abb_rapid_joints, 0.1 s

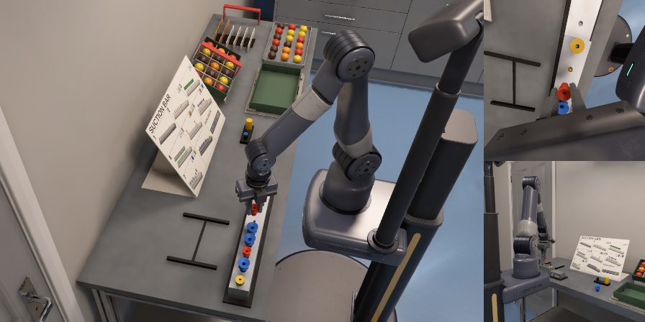R joints -30 21 118 0 41 89, 322 152 112, 0 0 -100, -85 -52 0, 23. Torso joints 554. Base. Camera 204 1053 1213, 13 -70 -71, -97 -22 5
MoveAbsJ [-30.0,21.2,117.9,-0.1,40.5,88.8], vmax, fine, tool0;
g_MoveTo 23.3;
Set_torso [554.3];
Set_base [0.0,0.0,0.0];

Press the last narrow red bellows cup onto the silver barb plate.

MoveAbsJ [-29.9,21.3,117.9,-0.1,40.4,88.7], vmax, fine, tool0;
g_MoveTo 15.0;
Set_base [0.0,0.2,0.0];
